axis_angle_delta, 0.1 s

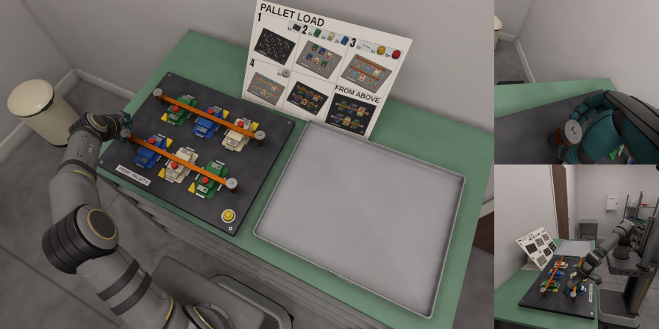R 410 482 76, 0 0 -100, 90 44 0, 37, tips 11 14 104, 20 64 105, 6 65 105. Base. Camera 162 -118 869, 36 26 -90, 47 -88 -7

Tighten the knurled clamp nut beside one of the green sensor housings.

position: 0.0 0.0 0.0; gripper: 3.8; thumb: 0.2 -0.1 0.0; index: 0.0 0.1 0.0; middle: 0.0 -0.1 0.0
base: 0.0 0.0 0.0
